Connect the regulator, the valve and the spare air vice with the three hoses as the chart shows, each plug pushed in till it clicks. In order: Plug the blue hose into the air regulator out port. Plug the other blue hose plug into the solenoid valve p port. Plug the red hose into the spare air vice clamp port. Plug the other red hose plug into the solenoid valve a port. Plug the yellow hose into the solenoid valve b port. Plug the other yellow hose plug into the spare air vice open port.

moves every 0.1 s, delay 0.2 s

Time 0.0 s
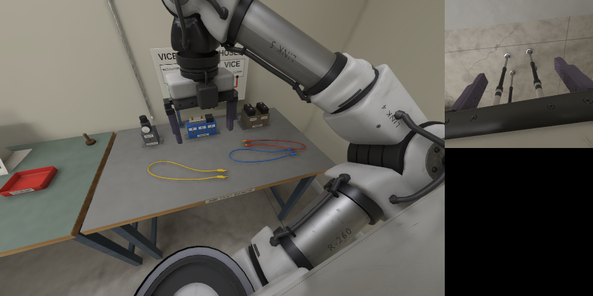C544 R489554316501600500592500538110e562539284 E477544

hold
B501498499
B504493497
B509485494
B513477491
B517470488
B520465486
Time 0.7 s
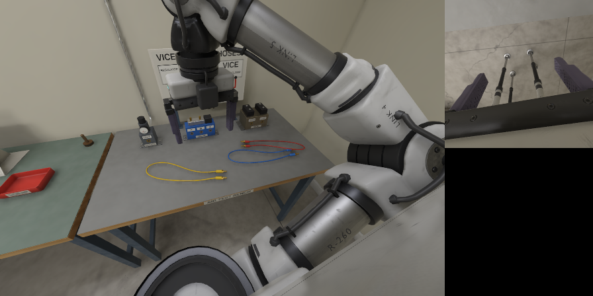C544 R489554316501600500592499538110e563540286 E477544

B523461484
B524458483
B525457482
B525457482
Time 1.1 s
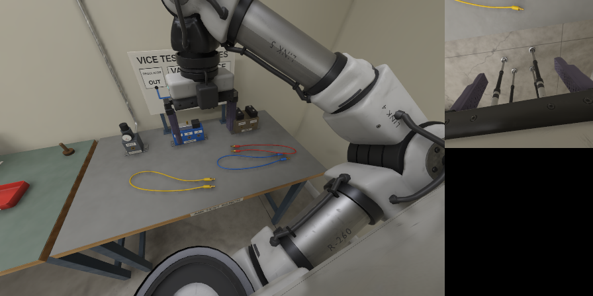C544 R489554316501600500592499538110e564539286 E477544

B524459483
B522461484
B519466486
B516472488
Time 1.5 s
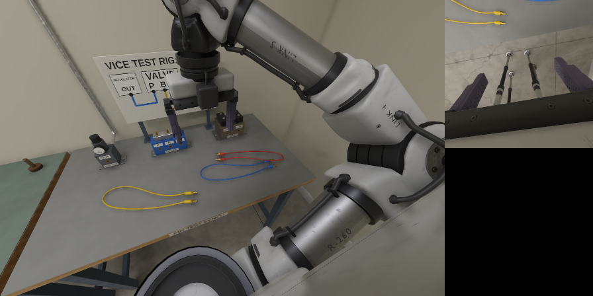C544 R489554316501600500592500538110e562539284 E477544

B513479491
B509486494
B504493497
hold
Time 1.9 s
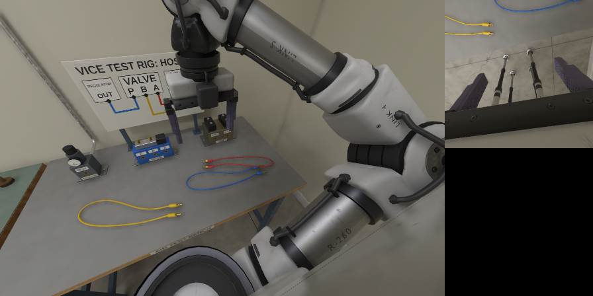C544 R489555316500600500592500538110e562539285 E477544

hold
hold
hold
hold
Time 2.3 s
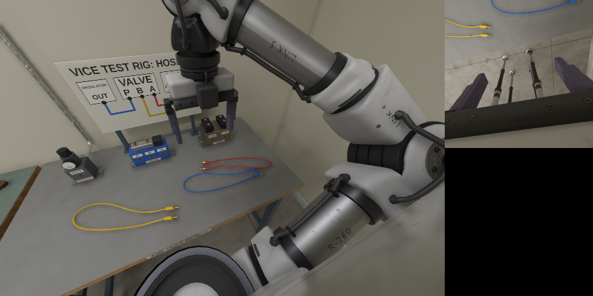C544 R489554316501600500592500538110e562540284 E477544

hold
E501500
E516497
E543493
E572489
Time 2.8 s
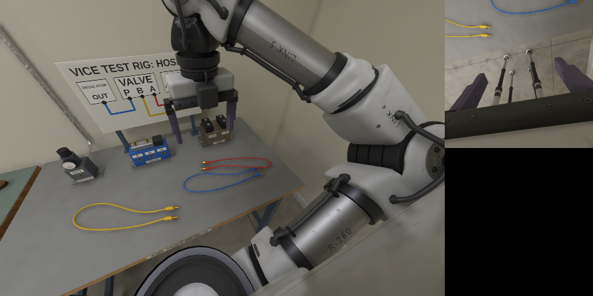C544 R489554316501600500593499538110e562539284 E477544

E587487
E579488
hold
hold
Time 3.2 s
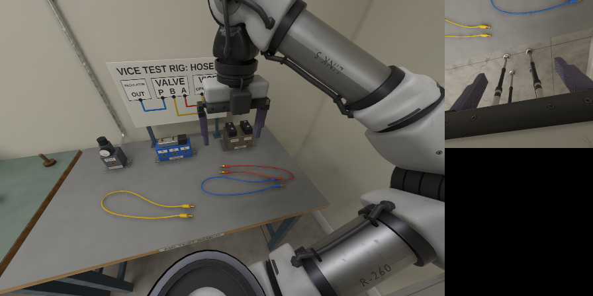C542 R509555315501600500599499517110e573540269 E490542

hold
hold
hold
hold
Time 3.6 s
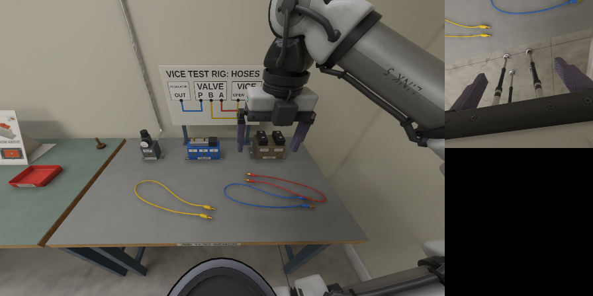C541 R524556312501600500600499499110e579541255 E500540

hold
R509510504500502500500e503504493
R518520508501504500500e505506484
R528530512504511500500e506509474
R533534515506518499500e507512472
R534535515508524498500e506514473
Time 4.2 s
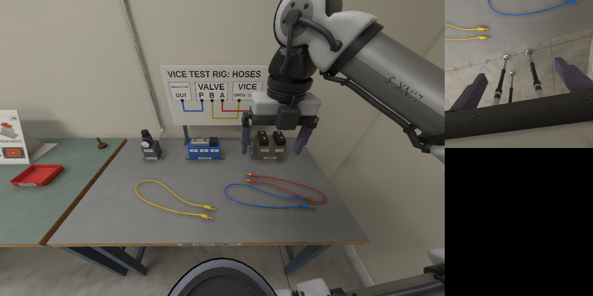C541 R527560313501600500600499496110e580542252 E500540

R531533515508526498500e505512476
R529532513509527497500e503509478
R529532513508528496500e502506481
R529533512508528495500e500504484
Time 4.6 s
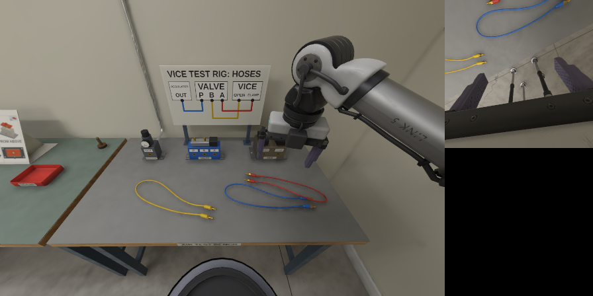C541 R540573319504600509595499468110e582547241 E500540

R529533512507528495500e503509490
R528534511507528494500e503509496
R527534511507528494500
R526535510506527493500
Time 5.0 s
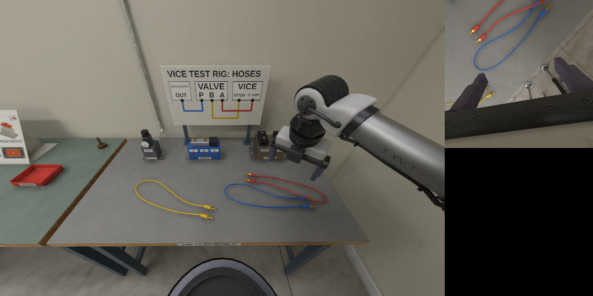C541 R553588324516597516572499431110e583550235 E500540

R525535509505527492500
R524536508504528491500
R524536507503528491500
R525537507502528491500
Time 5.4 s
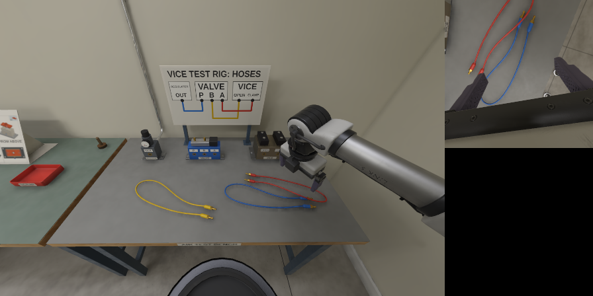C541 R562600328530594515545500411110e583550237 E500540

R525538507502527491500
R525539507501523493500
R524539507500518494500
R520533507500511496500
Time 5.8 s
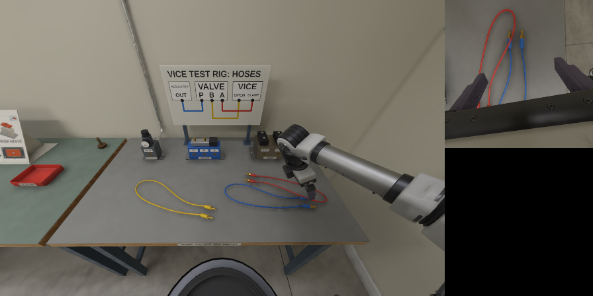C541 R572615330545589503508500400110e583550247 E500540

R514525506500505498500
R507513503
R503505501
hold
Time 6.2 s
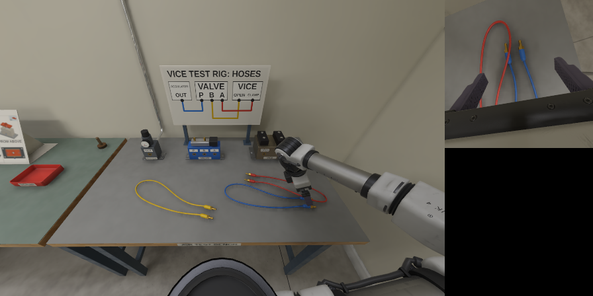C541 R581629333549587495490500401110e585556254 E500540

hold
R504505499500500500460
R508511498500500500460
R510515497500501500460
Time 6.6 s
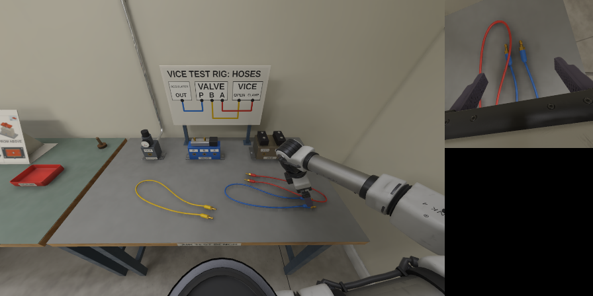C541 R581630333549587495490500401110e585556255 E500540

R510516497
R510515497500500500460
R510515496500500500460
R510515497500500499461e503511496
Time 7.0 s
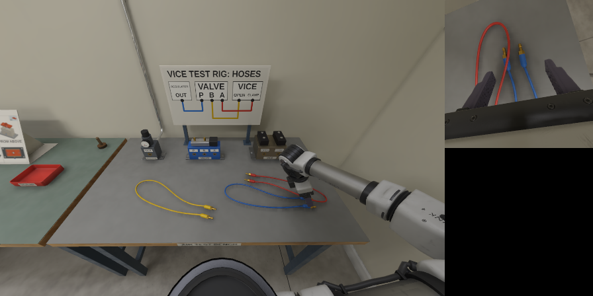C541 R585636332549587494489500401074e586559254 E500540

R509517497
R509517498
R508516498
R508516498
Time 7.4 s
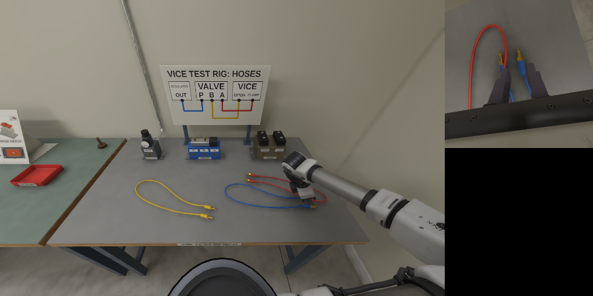C541 R590643331550586494489500401028e587564252 E500540

R507517498
R505518498
R502517499
R501514500
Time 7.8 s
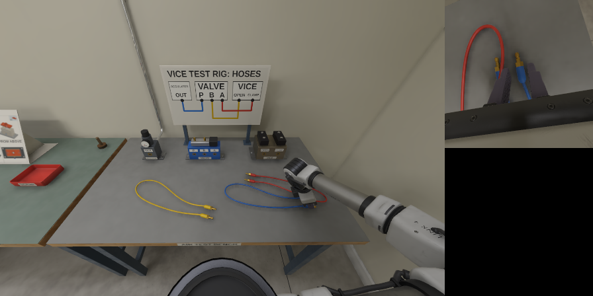C541 R592649330550586494489500401028e587566252 E500540

R501510500
R500506500
R500502500
hold
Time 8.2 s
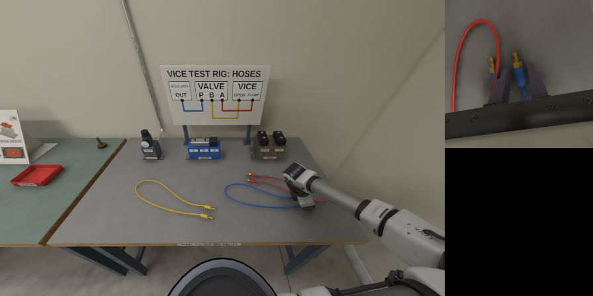C541 R593654330550586494489500401028e588569253 E500540

R500500500500500500472
R500500500
hold
hold
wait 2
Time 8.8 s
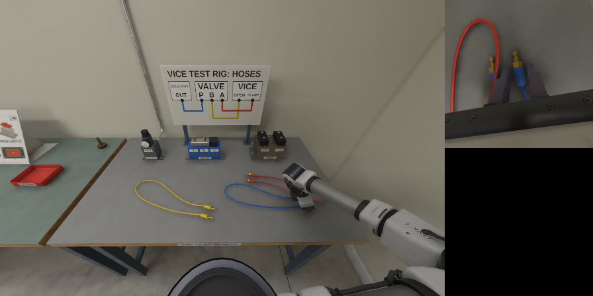C541 R593654330550586494489500401020e588570253 E500540

hold
hold
hold
hold
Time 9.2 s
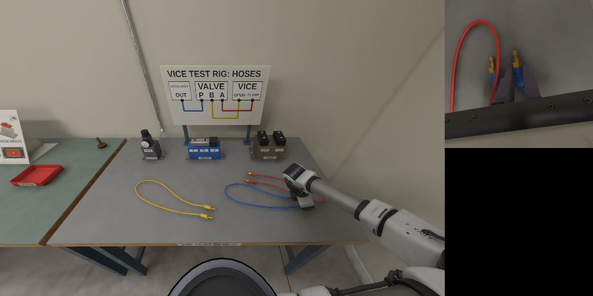C541 R593654330550586494489500401014e588570253 E500540

hold
hold
hold
hold
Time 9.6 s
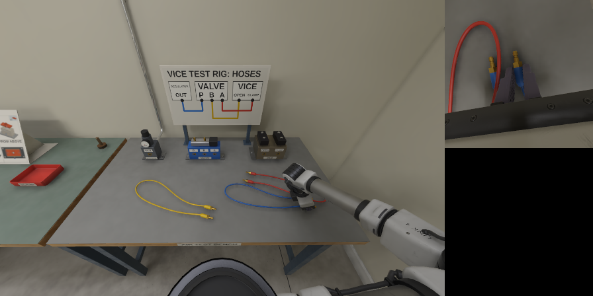C541 R593654330550586494489500401014e588570253 E500540

hold
hold
hold
hold
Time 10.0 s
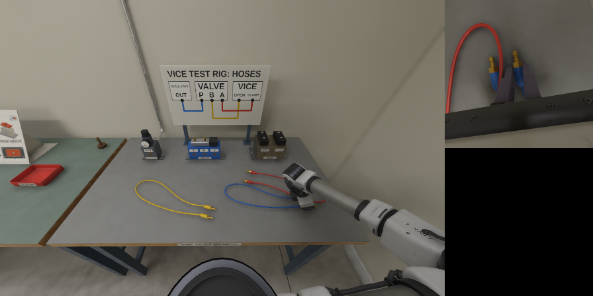C541 R593654330550586494489500401014e588570253 E500540

hold
hold
hold
hold
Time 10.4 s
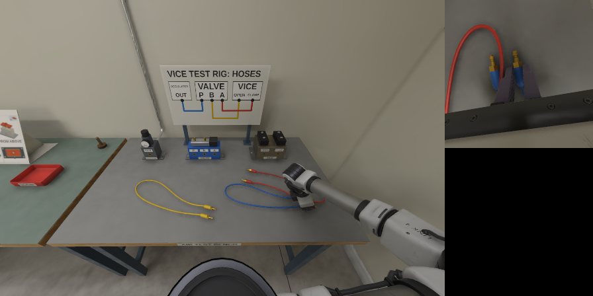C541 R593654330550586494489500401014e588570253 E500540

R494486501
R488471503
R481455506501499500500e496477501
R477447507500498500500e495474501
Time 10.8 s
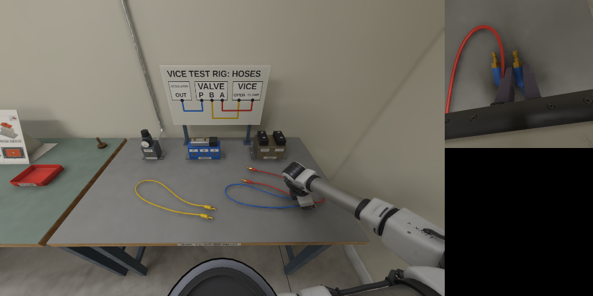C541 R590649330550586495489500401014e587567253 E500540

R475440508500496500500e493470501
R473436509500494500500e491467502
R471435509500492501500
R470436510500491501500
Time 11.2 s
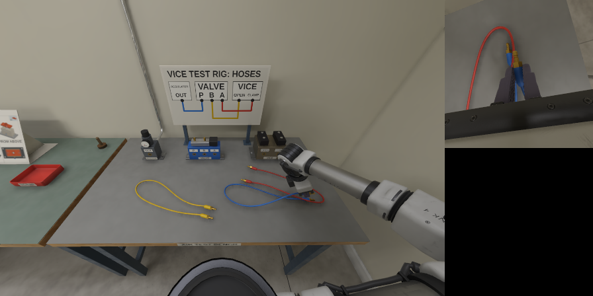C541 R582630333550586497493501400014e585559253 E500540

R464441512499488500500e491478507
R456447513499486500500e495492515
R446459515500485500500e494495524
R439471517500485500500e490491532
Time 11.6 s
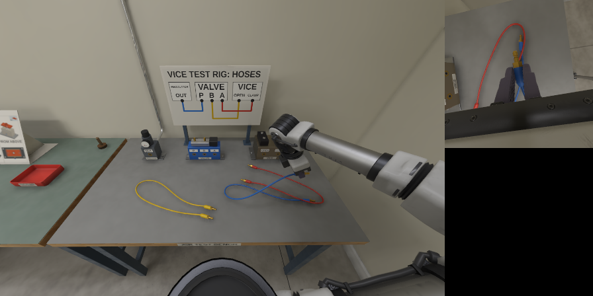C541 R569605337550586504508500400014e581547254 E500540

R433484518500484500500
R430492518500484500500
R429498517500484501500
R429500517500484501500
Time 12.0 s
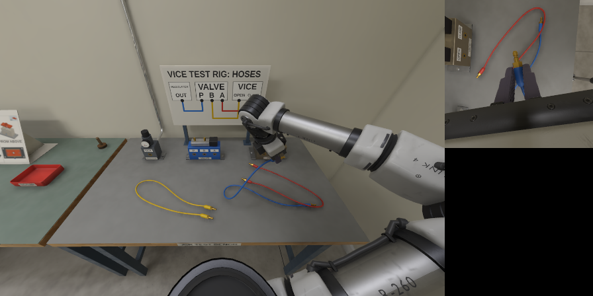C541 R544594344548586515529500404014e578543266 E500540

R429500517500484501500
R429500517500485500500
R429500517500484500500
R429500517500484501500
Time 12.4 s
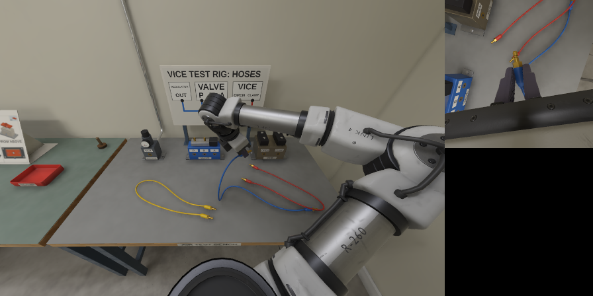C541 R516594351544587525549500413014e568540285 E500540

R428500516500484501500
R428500516500484501500e457512546
R428500516501484500500e456521546
R429500517500484500500e453518540
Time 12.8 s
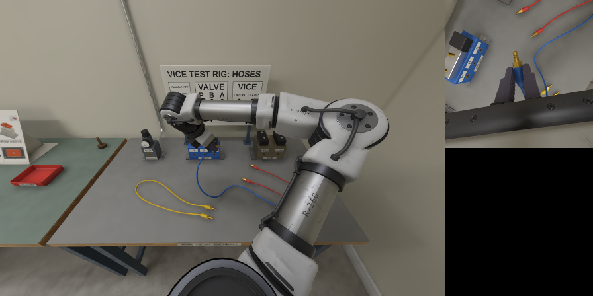C541 R488594358537587533567500425014e552538303 E500540

R429500517500484500500
R429499516500484501500
R428500516501484501500
R428500516501484501500
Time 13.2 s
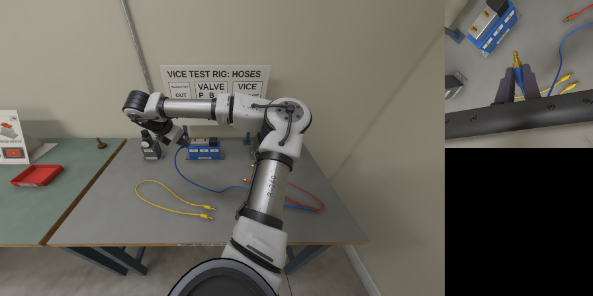C541 R459594365529587540581499442014e533544320 E500540

R428500516501484500500
R429499516500484501500
R429500516500484501500
R430504517501484501500
